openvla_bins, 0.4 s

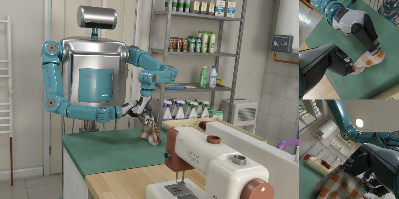R -33 73 1636, 73 48 49, 53 -85 5, 0, tips 14 33 124, 21 45 124, 4 46 125. L 1 104 1557, 48 76 44, 76 -61 23, 1, tips 15 -33 124, 21 -49 125, 5 -50 125. Base. Camera 1417, 7 -97 -21

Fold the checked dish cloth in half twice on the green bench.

108 135 119 127 128 129 0 128 128 128 128 128 128 128 128 128 106 136 120 128 128 128 0 128 128 128 128 128 128 128 128 128 128 128 128
